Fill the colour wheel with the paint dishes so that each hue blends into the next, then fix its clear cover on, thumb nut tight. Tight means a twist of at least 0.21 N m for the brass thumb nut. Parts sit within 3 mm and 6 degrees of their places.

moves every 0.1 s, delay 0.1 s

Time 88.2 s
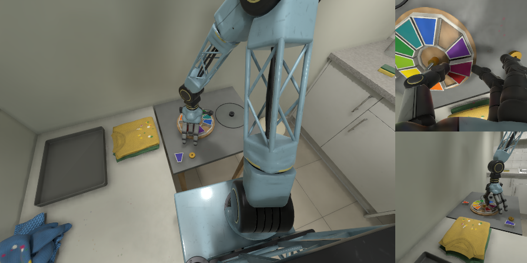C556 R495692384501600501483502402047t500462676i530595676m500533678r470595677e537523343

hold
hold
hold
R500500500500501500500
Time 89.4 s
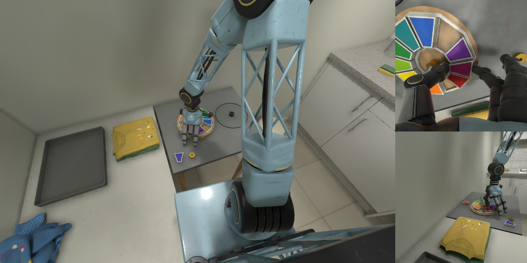C556 R495694385501600502482503402047t500462675i530595676m500533678r470595677e536524344

hold
hold
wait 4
R500500500500500501500
hold
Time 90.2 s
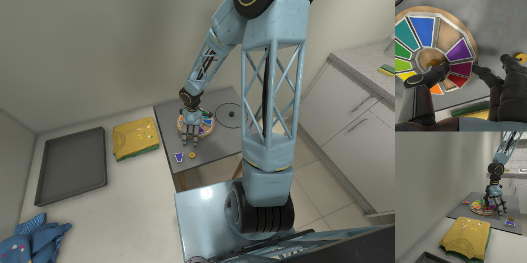C556 R495694385500600503482503402047t500462675i530595676m500533678r470595677e536524344

R501500499
R501500499500500501500
hold
R501501500500501501500
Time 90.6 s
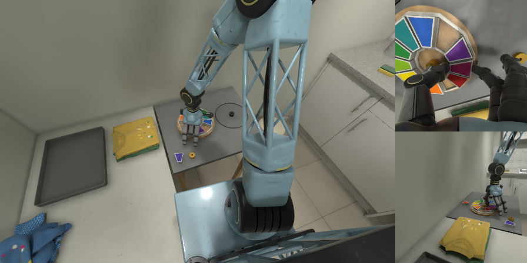C556 R495694384499600503482502402047t500462675i530595676m500533678r470595677e537524344

R500502500
hold
R500501500
hold
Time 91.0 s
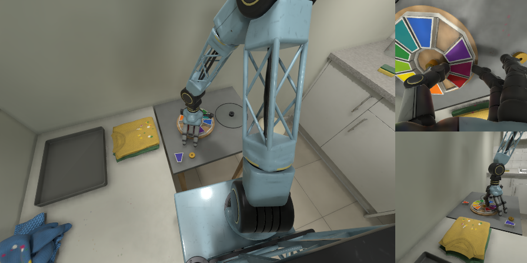C556 R495695384498600502481502402047t500462675i530595676m500533678r470595677e537524345

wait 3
R500501500t500505499m500492498
Rt500501500m500498500
Rt500499500m500501500
hold
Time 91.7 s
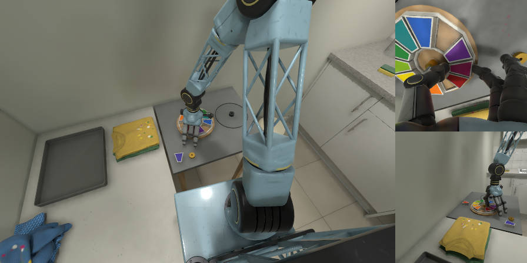C556 R495695384498600502481502402049t500462676i530595676m500534678r470595677e537524345

Rt500499500m500501500
Rt500499500m500501500
hold
Rt500499500m500501500
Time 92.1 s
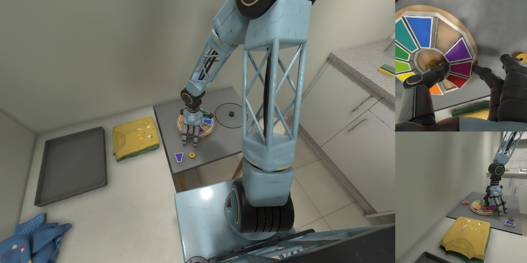C556 R495695384498600502481502402051t500460676i530595676m500535678r470595677e537524345

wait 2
R500496500t500498500m500502500
R500491500t500496500i500510495m500505500r500510495
R500483499500499500500t500497500i500519489m500505500r500517491
R499478496i500520488r500521487
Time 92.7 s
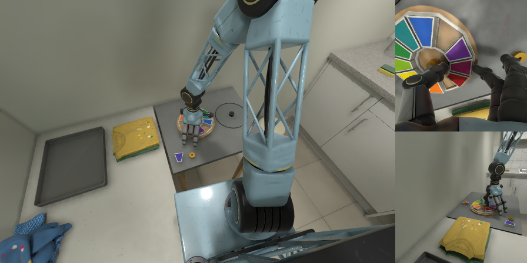C556 R495692384499600503481502402057t500458676i530600674m500538678r470600674e539522342

R494478485499497500500i500518488r500518487
R488483474499495500500i500511492r500512491
R485490467499493500500i500508494r500508493
R484497463498492500500r500505496
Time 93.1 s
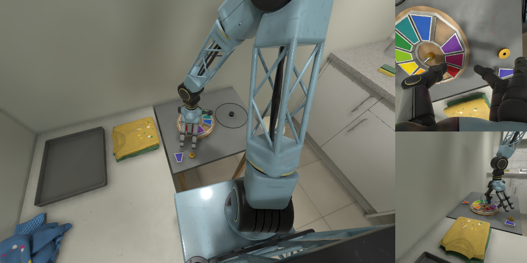C556 R491684376498600502487502401060t500457676i530621660m500540678r470621660e539516333

R483502463498492500500i500503497
R483505463498492500500r500504496
R483505462498492499500r500502498
R484504463498492499500
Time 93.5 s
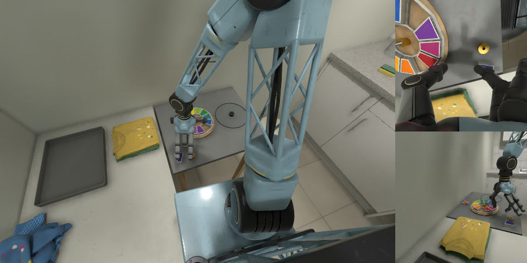C556 R484685360499600500499500400060t500457676i530624657m500540678r470623658e533515330

R484505465498492500500r500503497
R486508467498493500500
R490512477499495500500
R494515487
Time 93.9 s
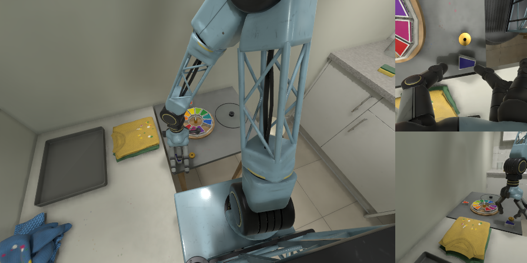C556 R478688345500600498510498401060t500457676i530625657m500540678r470622659e526515329

R498513494499499500500
R500508498
hold
hold
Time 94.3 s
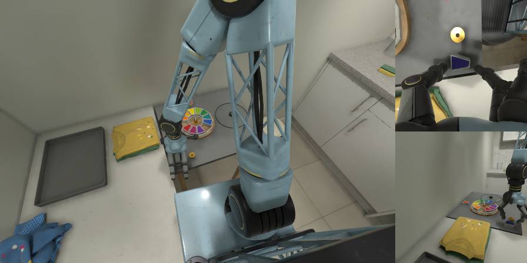C556 R477692342500600497512497401060t500457676i530625657m500540678r470622659e522517331

hold
R500501500
R500503500
R501504500
R501504500
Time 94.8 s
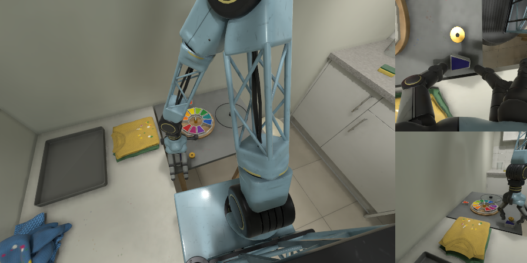C556 R477694343500600497512497401060t500457676i530625657m500540678r470622659e522518332

R501505500
R500505500500501500500
R500505500
R501506500
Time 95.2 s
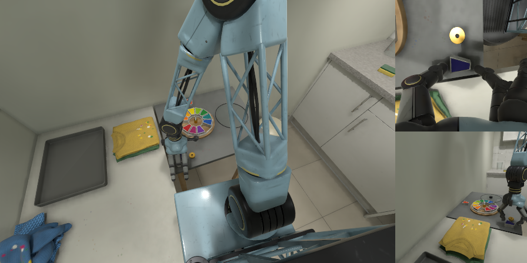C556 R477696343500600497511497401060t500457676i530625657m500540678r470622659e520519334

R501506500
R500506500
R500505500
R500504500
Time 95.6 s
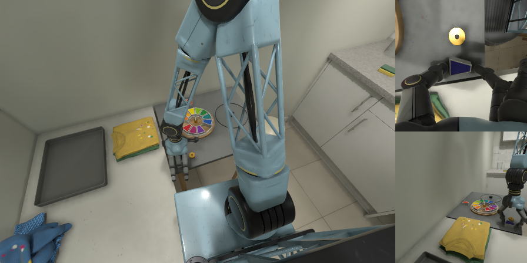C556 R477698343500600497511497401060t500457676i530625657m500540678r470622659e517521335

hold
R500501500
hold
R500500500
hold
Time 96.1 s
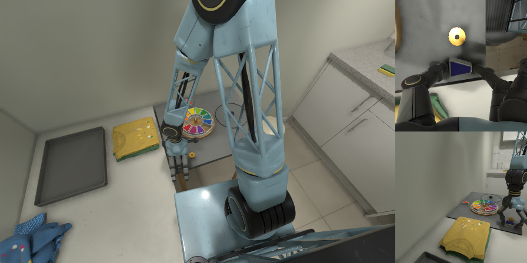C556 R477699343500600497511497401060t500457676i530625657m500540678r470622659e516521335

Rt500503502m500498501
hold
hold
Rt500505501m500498501
Rt500505500m500498501
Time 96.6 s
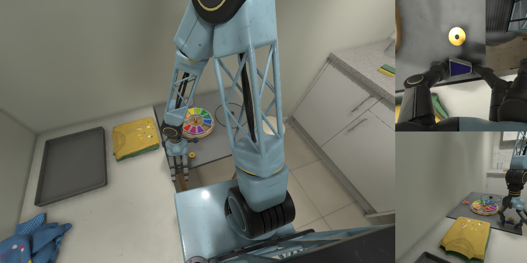C556 R477699343500600497511497401056t500459677i530625657m500539679r470622659e516521335

Rt500506500m500498501
Rt500506500m500497501
Rt500506500m500497500
Rt500506500m500496500
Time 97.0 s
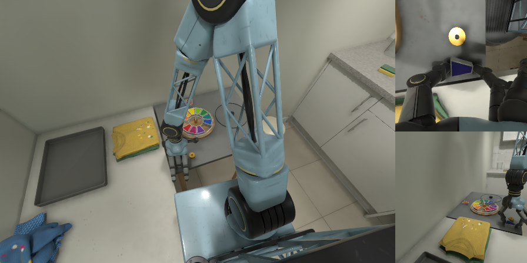C556 R477699343500600497511497401049t500465678i530625657m500537680r470622659e516521335

Rt500507499
Rm500495499
hold
Rt500505499m500494499
R500497500
R500492500
